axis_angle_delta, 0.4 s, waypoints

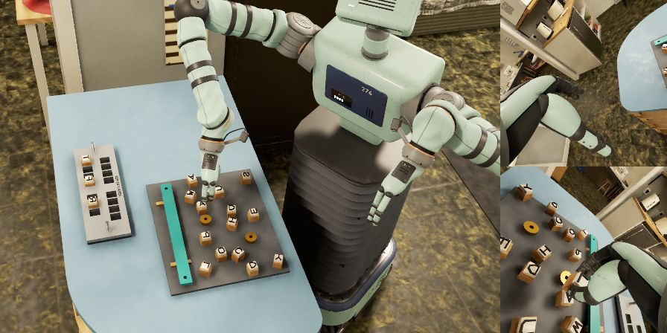R 536 -140 90, 0 0 -100, 87 50 0, 21, tips 13 22 104, 17 55 105, 3 56 105. L 484 284 336, 0 0 -100, -100 0 0, 81, tips 13 10 103, 18 -89 104, 3 -90 105. Base. Camera 1359 541 1308, -57 -39 -72, -63 77 8

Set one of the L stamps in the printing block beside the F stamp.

right position: 5.3 -13.1 -0.1; rotation: 0.00 0.01 -1.00 26.3; gripper: 0.6; thumb: 0.2 2.0 -0.7; index: 0.0 -1.5 -0.5; middle: 0.0 -0.6 -0.3
left position: 0.0 0.0 0.0; rotation: 0.77 -0.62 0.14 0.1
base: 0.0 0.0 0.0
